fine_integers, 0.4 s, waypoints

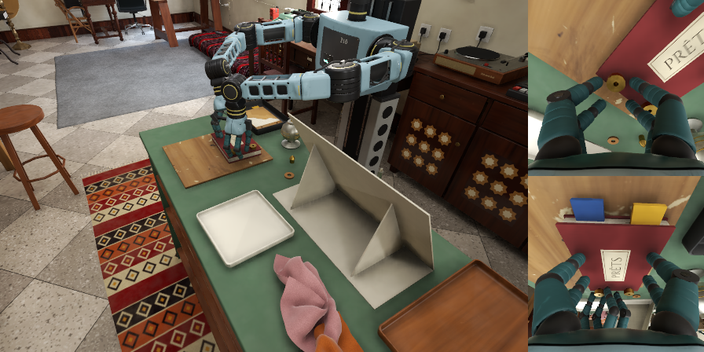R 538 -33 56, 0 40 -92, -100 -1 0, 80, tips 19 -48 131, 19 48 131, -19 48 132, -19 -48 131. L 566 92 51, 0 0 -100, -76 -65 0, 34, tips 18 25 131, 19 -25 131, -19 -23 131, -19 22 131. Base. Camera 892 888 621, -37 -69 -62, -88 47 0
53821,-3310,5637,-20120,19835,4132,8036,1852,-4835,13147,1857,4821,13133,-1857,4818,13157,-1857,-4769,13080,56561,9177,5143,-28505,13187,-64,3406,1829,2522,13124,1857,-2504,13105,-1857,-2254,13061,-1857,2239,13051,0,0,0

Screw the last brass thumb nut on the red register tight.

53795,-3296,4621,-20119,19794,4231,7782,1926,-4798,13144,1857,4692,13216,-1857,4855,13153,-1857,-4778,13072,56111,7324,5082,-31107,-4488,-10,3302,1856,2427,13125,1857,-2485,13099,-1857,-2387,13079,-1857,2401,13099,8,7,-1
